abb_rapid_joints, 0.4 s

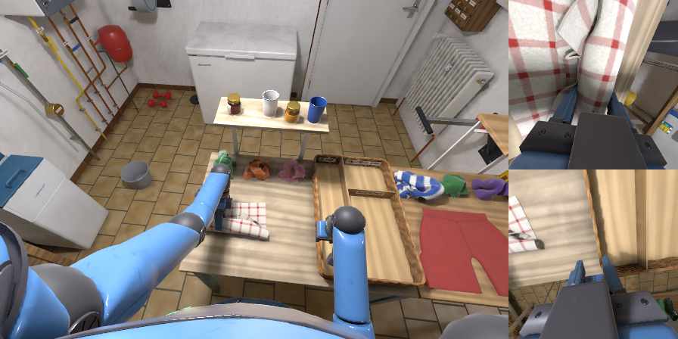R joints -2 -12 125 0 -105 3, 377 -205 172, 14 0 -99, -1 -100 0, 34. L joints -4 29 41 2 -104 -86, 447 183 37, -56 0 -83, -83 0 56, 55. Torso joints 802. Base. Head 6 54. Camera 103 7 918, 58 6 -81, 10 -99 0
T_ROB_R: MoveAbsJ [-2.4,-12.4,125.3,-0.4,-105.0,2.6], vmax, fine, tool0;
T_ROB_R: g_MoveTo 34.5;
T_ROB_L: MoveAbsJ [-3.8,28.9,41.0,2.2,-104.0,-86.3], vmax, fine, tool0;
T_ROB_L: g_MoveTo 55.4;
Set_torso [801.9];
Set_base [0.0,0.0,0.0];
Set_head [5.7,54.2];

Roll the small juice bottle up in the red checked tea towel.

T_ROB_L: MoveAbsJ [-3.7,30.4,37.8,2.3,-103.8,-86.5], vmax, fine, tool0;
T_ROB_L: g_MoveTo 49.6;
Set_base [-0.1,-0.1,0.0];
